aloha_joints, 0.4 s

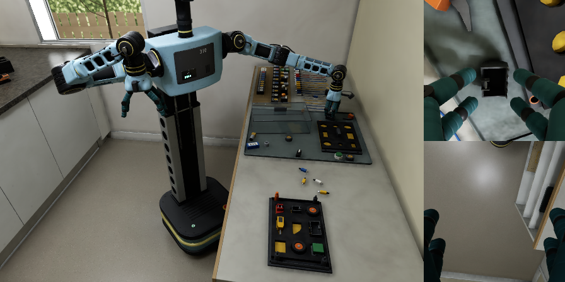R joints 146 84 -113 124 114 -113 -11, 329 -334 390, 0 0 -100, 57 82 0, 112, tips 19 -66 131, 19 66 131, -19 66 131, -19 -66 131. L joints 16 64 -10 52 -114 81 -96, 378 652 46, 0 0 -100, 40 -92 0, 38, tips 18 27 131, 19 -27 131, -19 -27 131, -19 26 131. Torso joints 749. Base. Camera 1210 -621 881, -69 43 -58, 56 83 -5
[0.281, 1.124, -0.180, 0.913, -1.988, 1.410, -1.680, 0.34, 0.018, 0.027, 0.131, 0.019, -0.027, 0.131, -0.019, -0.027, 0.131, -0.019, 0.026, 0.131, 2.555, 1.460, -1.978, 2.159, 1.991, -1.979, -0.196, 1.00, 0.019, -0.066, 0.131, 0.019, 0.066, 0.131, -0.019, 0.066, 0.131, -0.019, -0.066, 0.131, 0.749, 0.000, 0.000, 0.000]

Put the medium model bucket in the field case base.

[0.307, 1.091, -0.205, 0.866, -2.011, 1.375, -1.690, 0.34, 0.018, 0.027, 0.131, 0.019, -0.027, 0.131, -0.019, -0.027, 0.131, -0.019, 0.027, 0.130, 2.555, 1.460, -1.978, 2.159, 1.991, -1.980, -0.195, 1.00, 0.019, -0.066, 0.131, 0.019, 0.066, 0.131, -0.019, 0.066, 0.131, -0.019, -0.066, 0.131, 0.749, 0.000, 0.000, 0.000]
